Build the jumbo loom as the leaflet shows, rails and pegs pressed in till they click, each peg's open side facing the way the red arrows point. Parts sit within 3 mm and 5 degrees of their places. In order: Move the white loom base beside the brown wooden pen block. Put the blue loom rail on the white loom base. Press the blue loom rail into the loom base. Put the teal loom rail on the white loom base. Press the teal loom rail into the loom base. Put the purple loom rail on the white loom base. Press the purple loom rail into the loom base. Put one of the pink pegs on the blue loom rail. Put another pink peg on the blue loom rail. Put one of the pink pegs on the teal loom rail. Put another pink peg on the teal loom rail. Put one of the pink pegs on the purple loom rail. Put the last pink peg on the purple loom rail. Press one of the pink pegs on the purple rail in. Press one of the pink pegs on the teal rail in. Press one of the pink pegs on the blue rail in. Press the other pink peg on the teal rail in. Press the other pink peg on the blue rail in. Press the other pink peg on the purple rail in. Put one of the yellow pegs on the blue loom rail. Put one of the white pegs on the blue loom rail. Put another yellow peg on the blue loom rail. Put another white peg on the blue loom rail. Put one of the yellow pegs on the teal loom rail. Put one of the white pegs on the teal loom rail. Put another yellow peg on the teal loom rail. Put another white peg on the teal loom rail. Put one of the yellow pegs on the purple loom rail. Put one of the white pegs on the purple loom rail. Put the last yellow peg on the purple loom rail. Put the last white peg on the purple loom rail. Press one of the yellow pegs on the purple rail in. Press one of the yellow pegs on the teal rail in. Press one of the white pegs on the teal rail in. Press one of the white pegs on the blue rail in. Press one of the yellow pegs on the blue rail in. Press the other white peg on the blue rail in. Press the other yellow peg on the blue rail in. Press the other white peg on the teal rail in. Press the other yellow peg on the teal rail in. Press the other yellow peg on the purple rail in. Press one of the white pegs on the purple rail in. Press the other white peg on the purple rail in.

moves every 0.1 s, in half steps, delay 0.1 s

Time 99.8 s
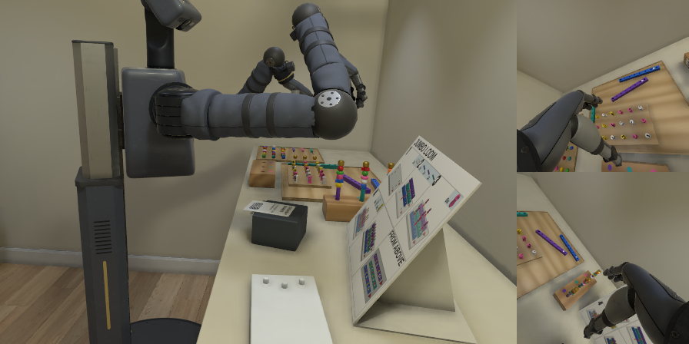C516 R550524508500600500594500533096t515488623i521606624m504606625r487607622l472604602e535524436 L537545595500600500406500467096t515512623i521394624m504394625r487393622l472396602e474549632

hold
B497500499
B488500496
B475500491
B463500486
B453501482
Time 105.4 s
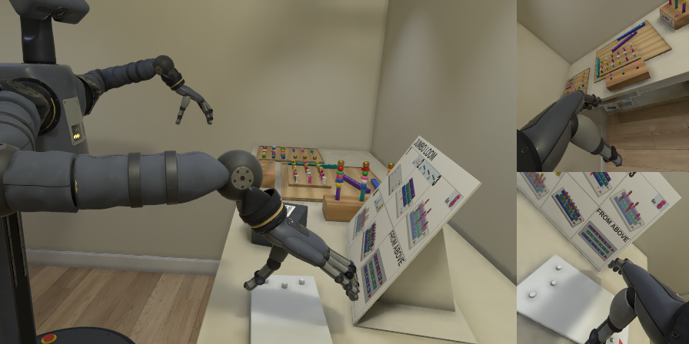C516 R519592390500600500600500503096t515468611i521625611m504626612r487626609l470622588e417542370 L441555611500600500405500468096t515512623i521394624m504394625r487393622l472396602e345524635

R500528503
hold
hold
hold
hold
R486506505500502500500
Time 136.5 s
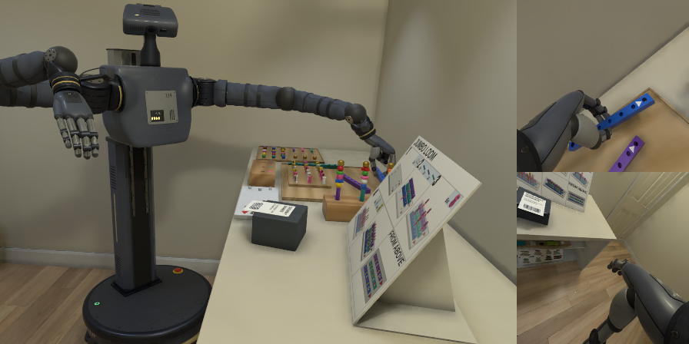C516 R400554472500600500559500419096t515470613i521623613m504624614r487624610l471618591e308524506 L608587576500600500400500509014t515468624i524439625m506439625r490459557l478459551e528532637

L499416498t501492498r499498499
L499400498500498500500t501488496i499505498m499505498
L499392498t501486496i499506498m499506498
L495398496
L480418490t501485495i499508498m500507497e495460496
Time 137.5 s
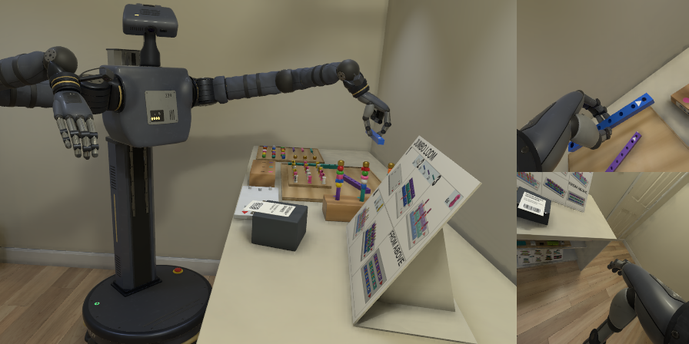C516 R400555472500600500559500419096t515470613i521623613m504624614r487624610l471618591e308525506 L595552571501600500400501507013t515468624i524439625m506439625r489457556l478458551e527516641

L392498461t501492498i499504499m500504498e498490504
L392498464
L393500469
L394500470500498503500t500493498i500504499
L392500467i500503499m499503499
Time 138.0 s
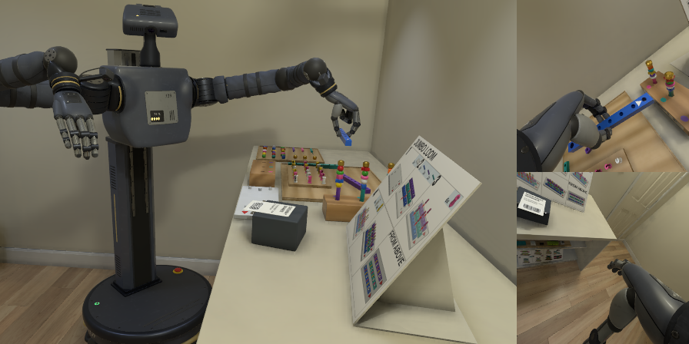C516 R400555472500600500559500419096t515470613i521623613m504624614r487624610l471618591e308525506 L567552561502600500400502507014t515468624i523439625m506439625r489457556l478458551e527514642

L389498464e494484462
L391498460501500502500e491480452
L394500460m500503499e490484447
L395502465e487488444
L393504469500500500500t500492498e482474446
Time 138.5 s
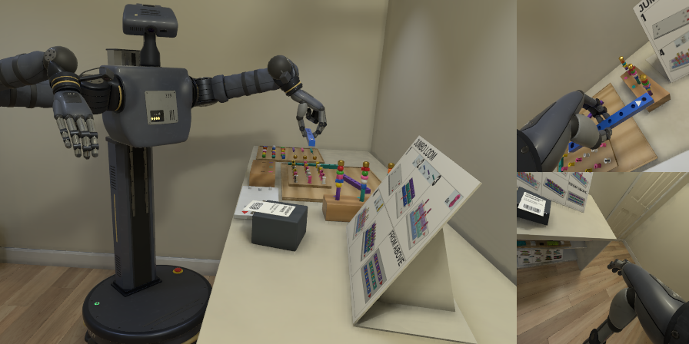C516 R400554472500600500559500419096t515470613i521623613m504624614r487624610l471618591e308524506 L538552551501600500400501506014t515468624i524439625m506439625r489457556l478458551e525510632

L393502469i499504499m500504499e469450440
L393500466501498502500e461442436
L393500466501498502500e455444434
L399502469t501494498i500504499e449446436
L412508474i500503499e452458444
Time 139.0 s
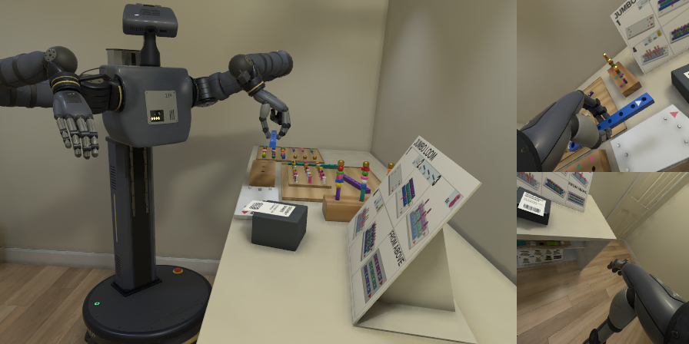C516 R400554472500600500559500419096t515470613i521623613m504624614r487624610l471618591e308525506 L510553542501600501400501505014t515468624i523439625m506439625r489457556l478458551e517499616

L431518479500500500500t500495499m500503499r500501501l501501501
L459536489r500501502
L481552495t500492498m500504498
L494556499t501493498m500503498r500499500
L500554503t501494499m500503499r500500499
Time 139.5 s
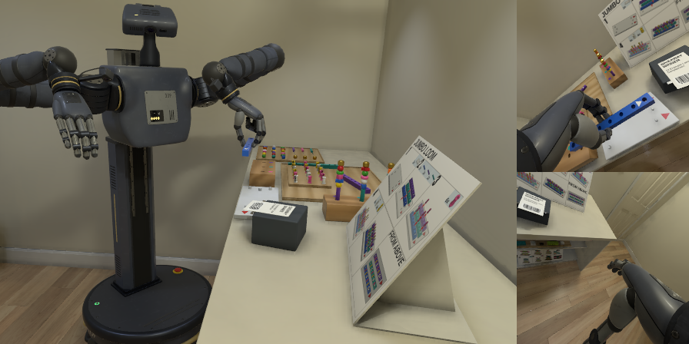C516 R400555471500600500559500419096t515470613i521623613m504624614r487624610l471618591e308525506 L494560537502600501400502504014t515469624i524439625m506439625r490458557l478459552e510496604

L501552502500498500500r501500500e504522489
L501552502t500493498e500520487
L500550500t500495499
L500552500t500496499i500502500m500502499r499500501l500500501
L501552502t500497499i500501500r499501502l500501502
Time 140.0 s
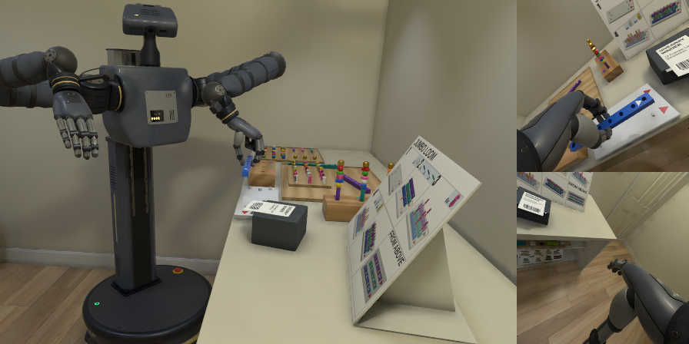C516 R400555472500600500559500419096t515470613i521623613m504624614r487624610l471618591e308525506 L494574537502600501400502503014t515468624i524439625m506439625r491458557l479459552e511503601

L501552502t500498499r500501503l500501502e507540490
L500552497l501501503
L500550497r500501502
L502546499t501495499i500502499
L501536502t501491498i499503499m500503499r500500499l500500499
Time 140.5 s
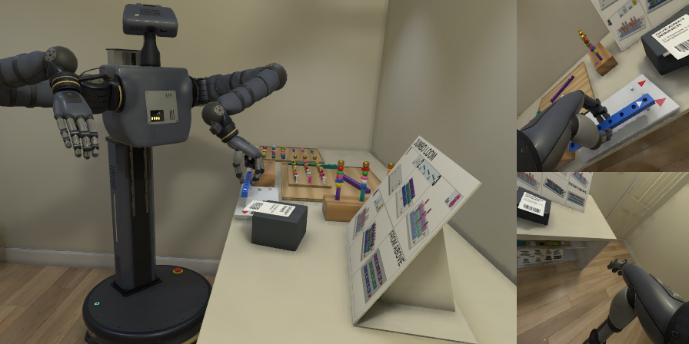C516 R400554472500600500559500419096t515470613i521623613m504624614r487624610l471618591e308524506 L494588537501600501400501504015t515470624i524439625m506439625r490459561l479460555e512512598

L501520502t501490498i499504499m500504499r500499498l500499498
Lm499505498r500500497
Lt500493498m499504498r500499497l500499498
Lt500495499i500503499l500499498
Lt500497499i500502499m500502499r500499499l500500499
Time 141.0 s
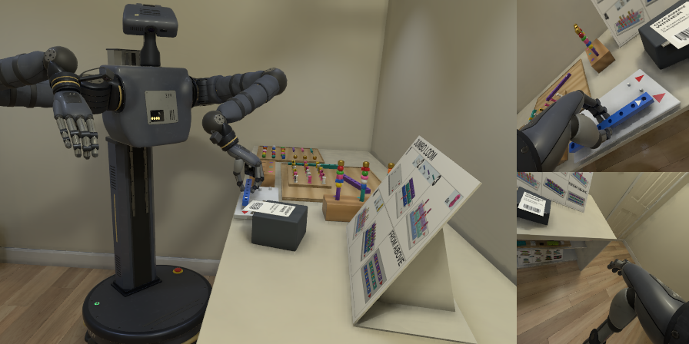C516 R400554472500600500559500419096t515470613i521623613m504624614r487624610l471618591e308524506 L494593537502600501400502504014t515468624i524439625m506439625r490459558l479459553e512516597

L500502503t500498500m500501500r500500502l500501501
L501504504499502498500i500501500r500501503l501501502
L502504506499504498500r500501503l501501503
L502504506r500501502
L501504502t500498499r500500502l500500502
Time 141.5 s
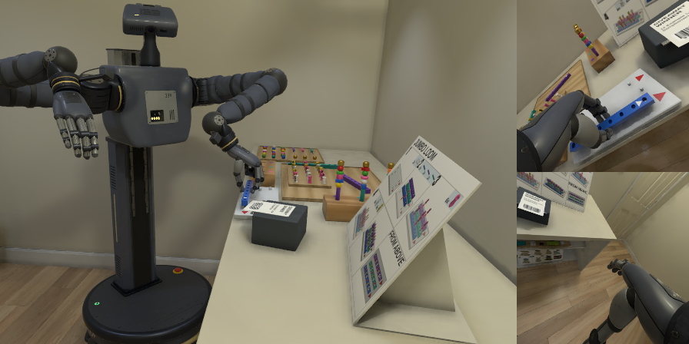C516 R400555472500600500559500419096t515470613i521623613m504624614r487624610l471618591e308524506 L495594537502600500400502505015t515469625i524439626m506439626r490459560l479460554e513516598

L500506500
L500506500r500500502l500500502
L500504500t500498500
hold
hold
